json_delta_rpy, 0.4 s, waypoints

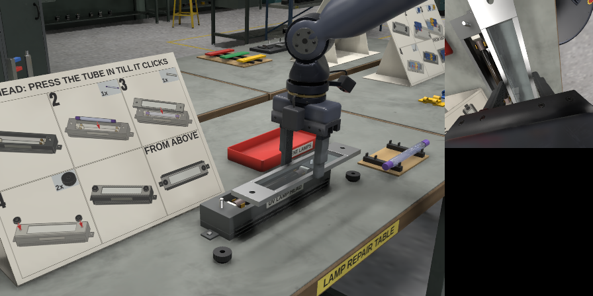R 467 -133 953, 0 0 -100, -76 65 0, 59. Base. Camera 548 700 1316, 7 -93 -37, -100 -7 0

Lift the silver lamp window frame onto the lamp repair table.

{"arm": {"position": {"x": -32.3, "y": 26.3, "z": -16.3}, "rotation": {"roll": 0.1, "pitch": 0.5, "yaw": 0.1}, "grip": 0.47}, "base": {"forward": 0.4, "left": 0.4, "turn_left": 0.0}}
